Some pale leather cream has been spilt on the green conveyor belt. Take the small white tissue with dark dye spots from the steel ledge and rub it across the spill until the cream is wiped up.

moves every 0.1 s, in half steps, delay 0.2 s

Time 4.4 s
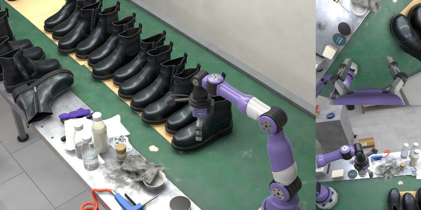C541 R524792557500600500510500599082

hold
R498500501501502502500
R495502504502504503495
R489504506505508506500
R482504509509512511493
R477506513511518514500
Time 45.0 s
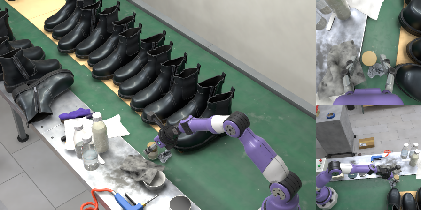C541 R483840587453579538563500578058

R500502500500500500470
hold
hold
hold
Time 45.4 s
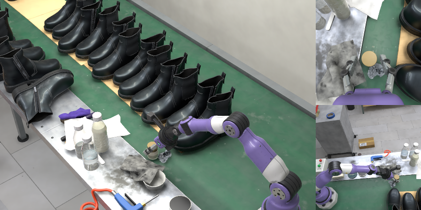C541 R483841587453579538563500578058

hold
hold
hold
hold
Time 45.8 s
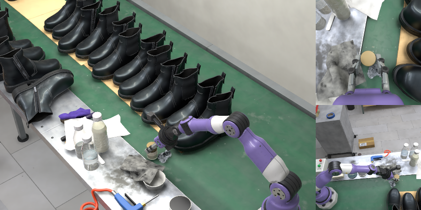C541 R483841587452579538563500578036

hold
R500502500500500500490
hold
hold
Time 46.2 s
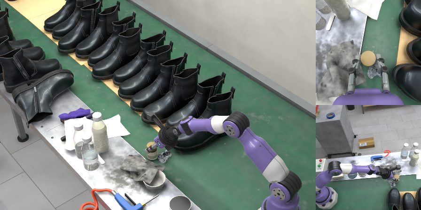C541 R483841587452579538563500578036

hold
hold
hold
R498496501
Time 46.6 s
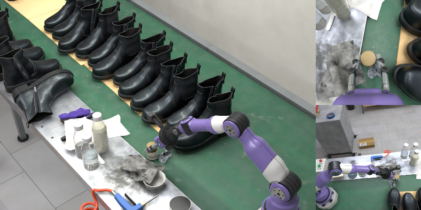C541 R483841587452579538563500578036

R497492505
R487488513
R478486520
R468486528
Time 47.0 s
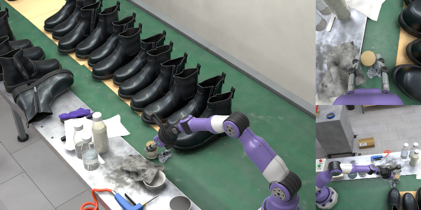C541 R482839588453580538563500578036

R459490529
R453492521501498502500
R449494510501496502500
R448494498501494502500
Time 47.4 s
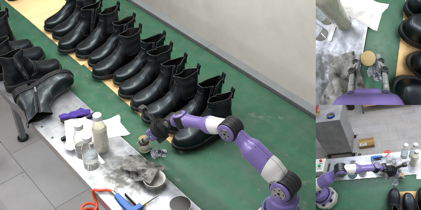C541 R473837594453580537562500578036

R449496487501492502500
R451498477501490502500
R455500472500490500500
R464504470500492500500
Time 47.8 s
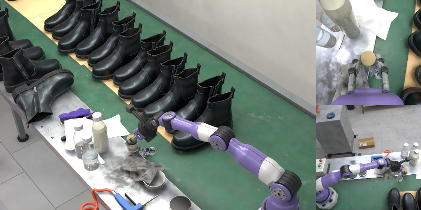C541 R462836591450579535558500582036

R471506472501492502500
R480508480501494502500
R489510486500496500500
R495508494
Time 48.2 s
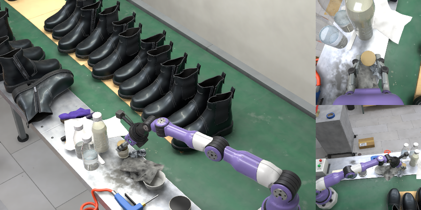C541 R456838585448579533553500585036

R498506497
hold
hold
hold
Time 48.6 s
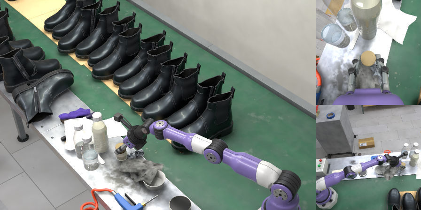C541 R455839584448579532552500585036

R500504500500500500519
hold
hold
hold
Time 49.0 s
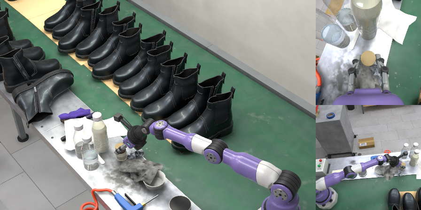C541 R455839584448579532552500585036

hold
hold
hold
hold
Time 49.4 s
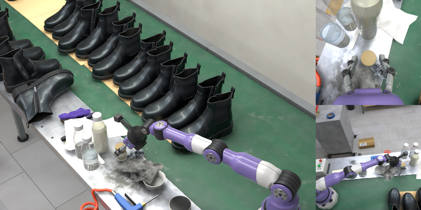C541 R455839584448579532552500585055

R502496499
R505488496
R509478493
R517468489
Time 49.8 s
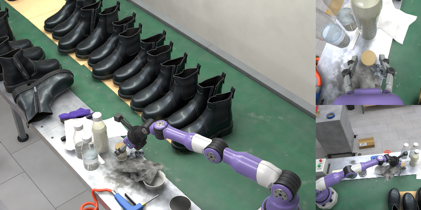C541 R456838584448579532552500585055

R526458485499500498504
R535452480498500497500
R543450474495500494511
R548448470494500492500
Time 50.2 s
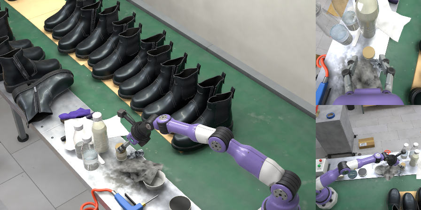C541 R461829581449580532552500585055

R551446468495500491506
R552448469495500491500
R545458473495500494500
R531472481496500495500
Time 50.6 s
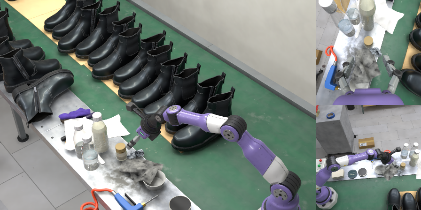C541 R472817574453583529552500585071

R517484489
R506494498498500497500
R500500500499500498505
hold
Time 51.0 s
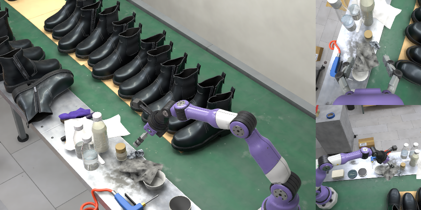C541 R477813571455585528552500585071

R500500500
hold
hold
R500500500500500500497
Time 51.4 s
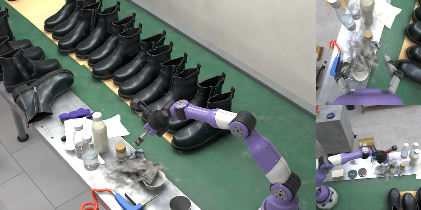C541 R477813571455585528552500585076

hold
hold
hold
hold
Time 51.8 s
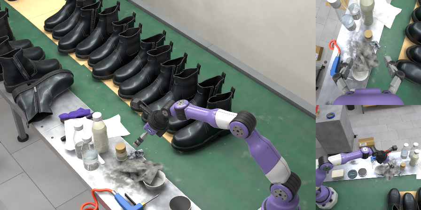C541 R477813571455585528552500585076

hold
hold
hold
hold
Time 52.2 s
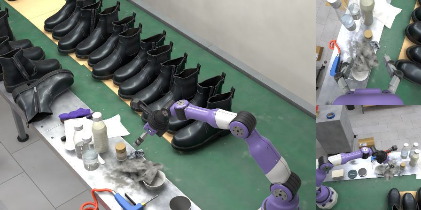C541 R477813571455585528552500585074

hold
hold
hold
hold
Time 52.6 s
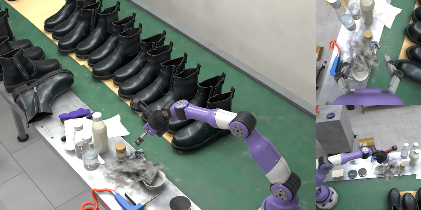C541 R477813571455585528552500585074

hold
hold
hold
hold
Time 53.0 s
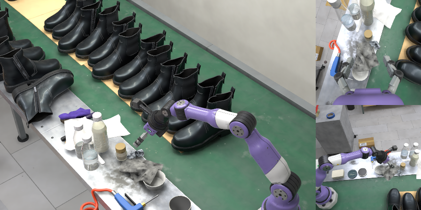C541 R477813571455585528552500585074

done
